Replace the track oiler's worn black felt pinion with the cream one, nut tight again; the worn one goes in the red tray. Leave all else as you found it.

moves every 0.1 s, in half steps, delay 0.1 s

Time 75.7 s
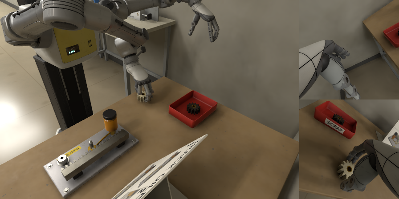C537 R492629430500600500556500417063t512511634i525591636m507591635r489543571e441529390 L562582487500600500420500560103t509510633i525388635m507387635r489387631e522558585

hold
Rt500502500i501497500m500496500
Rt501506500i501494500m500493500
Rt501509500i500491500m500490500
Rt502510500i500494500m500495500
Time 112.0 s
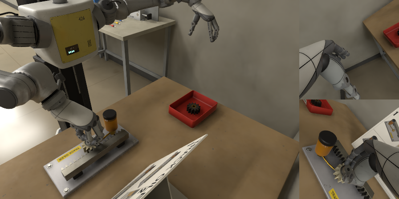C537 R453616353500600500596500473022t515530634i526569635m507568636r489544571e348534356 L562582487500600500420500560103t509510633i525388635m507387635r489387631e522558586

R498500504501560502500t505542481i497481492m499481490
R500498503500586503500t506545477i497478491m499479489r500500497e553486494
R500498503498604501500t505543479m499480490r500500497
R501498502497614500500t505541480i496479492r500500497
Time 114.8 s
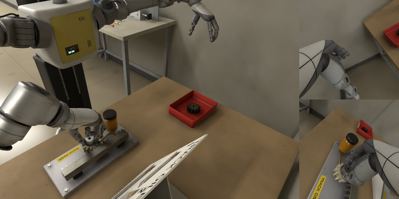C537 R453616352498600500590502544018t516533634i526568635m506566634r489547560e352536354 L562582486500600500420500560103t509510633i525388635m507387635r489387631e522558586

R500496506500532494500t501531488
Rt501531487
R501496504500500500500t501531488
Rt500530488
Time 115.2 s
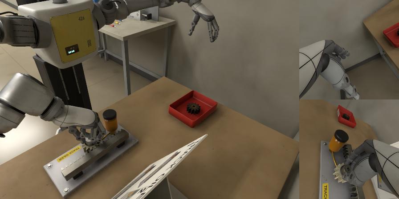C537 R453616352500600500598499522018t516533634i525568635m506566635r489547560e350534355 L562582486500600500420500560103t509510633i525388635m507387635r489387631e522558586

Rt500530489
Rt500527490i499487495m500490495
Rt500512496i499494498m500495498
R500496503500498500500t500500499i499500500m500500501
R500496503500480500500t500499500i499501500m500501500
R500496503500456500500i500501500
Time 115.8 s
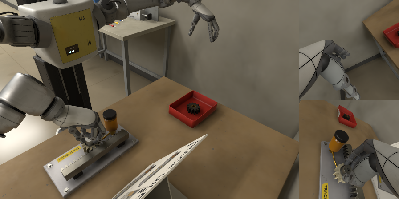C537 R453616353500600500596500527022t515530634i525569635m506567635r489547560e350534355 L562582487500600500420500560103t509510633i525388635m507387635r489387631e522558586

R498498501498426501500t500501500i500501500m500501499
R498500501500400500500t500500499i500502500m500502500
R500500503500382500500t499496500i500505500m500506500r500499502e594532480
R500500503500378500500t499495500m501507500r500498505
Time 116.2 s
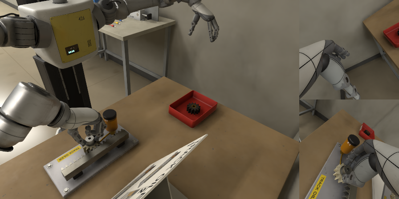C537 R453616353500600500560500580026t515529634i525572635m506571635r489547560e362541351 L562582486500600500420500560103t509510633i525388635m507387635r489387631e522558586

R500498503500378500500t499497500i501503500m501504500r500499506
R498498501500378503500t500499500r500499506e625512504
R498498501500378503500t500501500r500499505
R501498502497378503500r500498504
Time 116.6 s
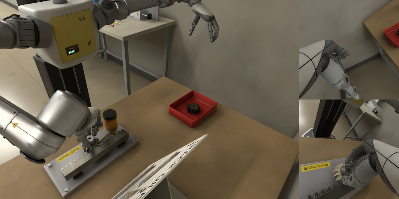C537 R453616353501600501477500597033t515526634i526575635m507575635r489545568e384544351 L562582486500600500420500560103t509510633i525388635m507387635r489387631e522558586

R500498503497378503500r500499503
R498496501497378503500
R498498501497378503500e563474525
R498498501496378501500
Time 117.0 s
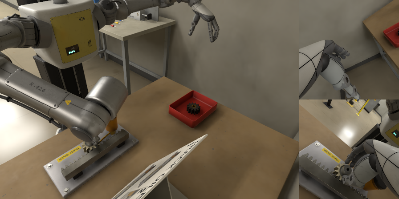C537 R453616353501600502411500546032t515527634i526575635m507575635r489544571e398541355 L562582487500600500420500560103t509510633i525388635m507387635r489387631e522558586

R497498500496376501500
R496496498496378501500e509460516
R499496498496378501500
R499496498496378501500
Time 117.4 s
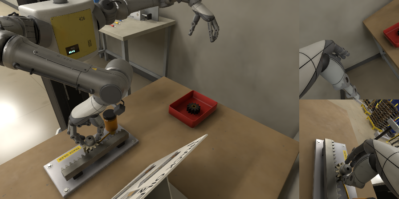C537 R453616353500600501408501461032t515527634i526575635m507575635r489544571e399533358 L562582487500600500420500560103t509510633i525388635m507387635r489387631e522558586

R499496498497378500500
R496498498499378498500e439466497
R496498498499378498500
R497496500499378498500
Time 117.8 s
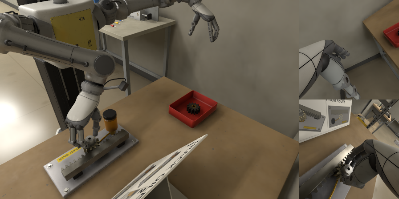C537 R453616353499600501470501404032t515527634i526575635m507575635r489544571e386526357 L562582487500600500420500560103t509510633i525388635m507387635r489387631e522557586

R497496500499378498500
R497498500500378497500e380504495
R497498500500382497500
R496496501502388496500
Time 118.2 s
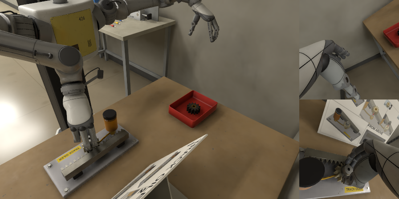C537 R453616353498600500553501415032t515527634i526575635m507575635r489544571e364527356 L562582487500600500420500560103t509510633i525388635m507387635r489387631e522558586

R496498501502398496500
R497498500502410496500
R499498498502422496500e460520500
R500496497500448494500
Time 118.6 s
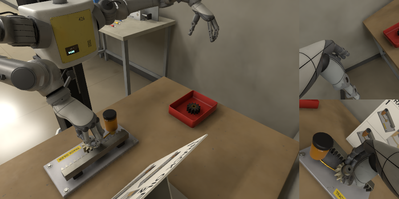C537 R453616353497600500594502465032t515527634i526575635m507575635r489544571e350532356 L562582487500600500420500560103t509510633i525388635m507387635r489387631e522558586

R500496497500478494500
hold
hold
hold
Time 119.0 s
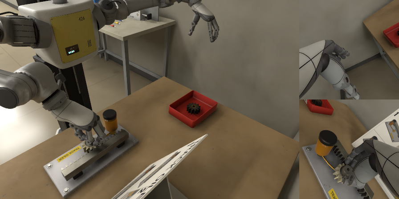C537 R453616353500600500597500475032t515527634i526575635m507575635r489544571e348533356 L562582487500600500420500560103t509510633i525388635m507387635r489387631e522558586

Rt501503500i500497500m500496500
Rt501507500i500493500m500493500
R498498501502502499500t501509500i500491500m500496500
R498498501500504500500t500503500i500496500m500496500
R498498501500508500500t500499500i500501500m500499500
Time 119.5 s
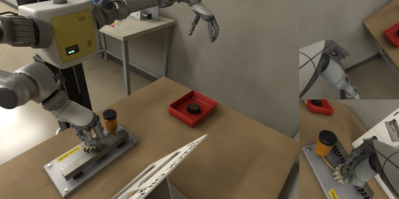C537 R453616353500600500596500473022t515531634i526568635m507570635r489544571e348533356 L562582487500600500420500560103t509510633i525388635m507387635r489387631e522558586

R498500504500532500500t501517495i498493498m500492497r500500499
R498500504500560500500t504534486i497484494m499485493r500500497
R500498503498586501500t505542480i497479492m499480490e550486494
R501498502498604501500t505541479i497478491m499479490r500500497
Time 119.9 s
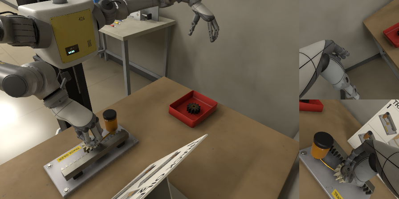C537 R453616353500600501585501447018t516534633i526568635m506568635r489544569e353530356 L562582486500600500420500560103t509510633i525388635m507387635r489387631e522558586

R500498500498614501500t505539480i496479491r500500497
R501496502498620501500t504538482i496481493m499480491r500500497
R500498500498620501500t504535484i496482493m499482492r500500497e630490504
R500498500498620501500t503532486i497484494m499484492r500501497
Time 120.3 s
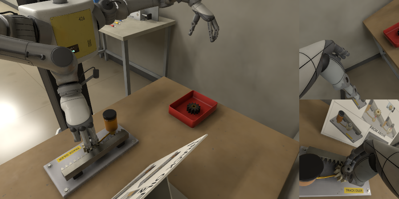C537 R453616353501600501520501402017t516534634i526567635m507568635r489544565e374528355 L562582487500600500420500560103t509510633i525388635m507387635r489387631e522558585

R498498501500620503500t503529488i497486495m499485493r500501497e618500515
R497498500500622503500t502526489i498487495m500487494r500501497
R497498500500622503500t502525491i498488496m500488495r500501498
R497498503501620502500t502524491e566534507
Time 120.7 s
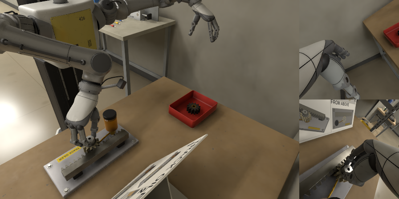C537 R453616353501600500439500421017t516534633i526567635m506568635r489545561e394530358 L563582487500600500420500560103t509510633i525388635m507387635r489387631e522558586

R496498501501618502500t502525491r500501499
R496498501500618500500t502525490i497487495
R497498503500618500500t502527489i497486495m500488494
R497498503502618499500t502528489i497485495m500487494
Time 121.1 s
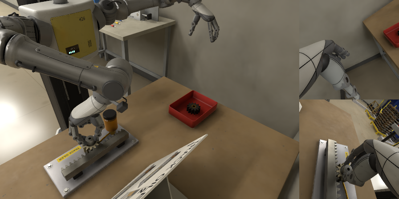C537 R453616353500600499400500495017t516534633i526567635m506567635r489546560e400538357 L562582486500600500420500560103t509510633i525388635m507387635r489387631e522558586

R497496503502618499500t502530488m500486494
R495496504502618499500t502530487i497484494
R495498504502618499500t502530488
R497498503500620497500t502530488i497485494m500488494
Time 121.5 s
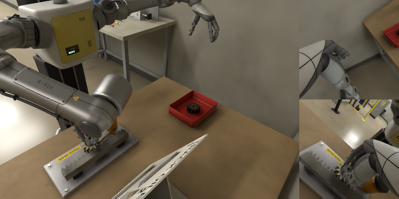C537 R453616352499600500430500571017t516533634i526567635m506567634r489546560e393545353 L562582486500600500420500560103t509510633i525388635m507387635r489387631e522558586

R498496504500620497500t502529488i497486495
R498496504500620497500t501529489e405498487
R498496504500618497500t501529489i498487495
R498496504500620497500t501529489m501489495
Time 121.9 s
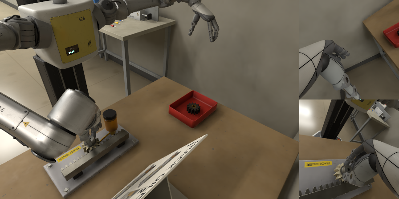C537 R453617352499600499508501600017t516533634i526567635m505567634r489546560e374545350 L562582486500600500420500560103t509510633i525388635m507387635r489387631e522558586

R500496503500620497500t501528489
R498496501500620497500t501528489
R497496503499614496500t501528489e418466521
R498496504499602496500t501528489
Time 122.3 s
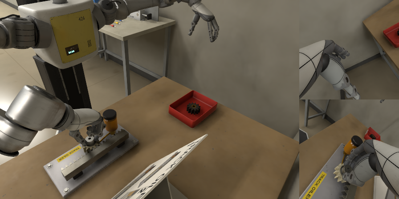C537 R453617352498600500580502559017t516533634i527567635m506567634r489546560e354540353 L562582487500600500420500560103t509510633i525388635m507387635r489387631e522558586

R500496503499570496500t501529488
R500496503500530497500t501529488i497486495m500487494
R501496504500506497500t501529488
Rt501529488
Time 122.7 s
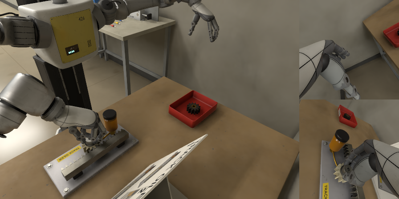C537 R453617352499600501597500522017t516533634i527567635m507567634r489546560e349536355 L562582486500600500420500560103t509510633i525388635m507387635r489387631e522558585

Rt501529488i496486495
Rt501526490i497487496m499488495
Rt500512496i498494498m500495498
R500496503497496500500t500499500i501500500m501500500
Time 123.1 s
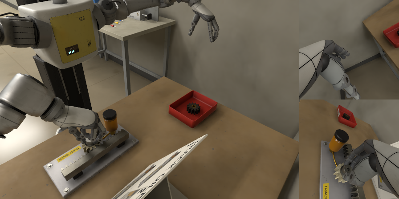C537 R453617353500600501598500522017t516533634i527567635m506567634r489546560e349536355 L562582486500600500420500560103t509510633i525388635m507387635r489387631e522558585

R500496503497480500500i500501500m501501500
R500496503500458500500i500501500m500501500
R498498501500428500500t500501500i500501500m500501500
R498500501500402500500t500500499i500502500m500502500
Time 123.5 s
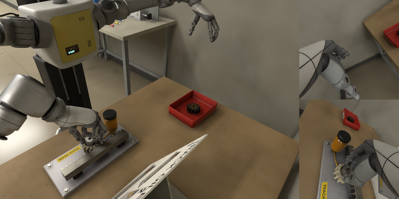C537 R453616353500600500591500541022t515530634i527568635m507569635r489546560e352540353 L562582487500600500420500560103t509510633i525388635m507387635r489387631e522558586

R498500501500386500500t499496500i500505500m500505500r500499502e594530480
R501498502500380500500i499505500m500505500r500498505
R501498502500380500500m500503500r500499506
R500498503498380501500t500499500i499502500r500499506
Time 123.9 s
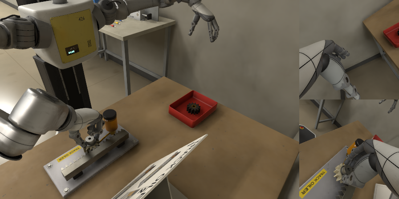C537 R453616353501600500534500594031t515527634i526573635m507574635r489545564e371545350 L562582486500600500420500560103t509510633i525388635m507387635r489387631e522558586

R498498504498380501500r500499506e620508508
R500498503497380503500
R498498501497378503500
R498498501497380503500r500500501
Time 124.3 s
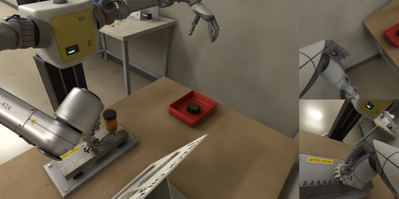C537 R453616353502600501451500587032t515526634i526574635m507575635r489543571e391546352 L562582486500600500420500560103t509510633i525388635m507387635r489387631e522557586

R498498501497380503500e569474525
R498498501497382503500e557450530
R497496500496380501500
R497496500496380501500
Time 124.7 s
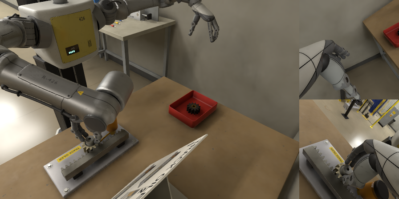C537 R453617353501600502402501521032t515526634i526574635m507575635r489543571e400538357 L562582487500600500420500560103t509510633i525388635m507387635r489387631e522557586

R497498500496380501500e499458514
R499498498497380500500
R497496500497386500500
R497496500497396500500
